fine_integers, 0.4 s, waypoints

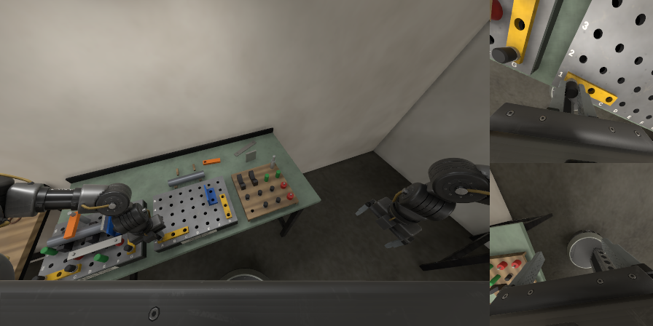R 309 -450 227, 0 0 -100, -91 -42 0, 110. L 314 361 96, 0 0 -100, 58 -82 0, 22. Base. Head 0 51. Camera 127 0 813, 63 0 -78, 0 -100 0
30927,-45030,22650,-26464,16919,2,11000,31359,36056,9580,-29901,-9488,13,2189,0,0,0,14,8917

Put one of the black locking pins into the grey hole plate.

30897,-45033,22655,-26464,16918,0,11000,31383,36049,8565,-29899,-9506,15,883,-3,0,1,14,8917
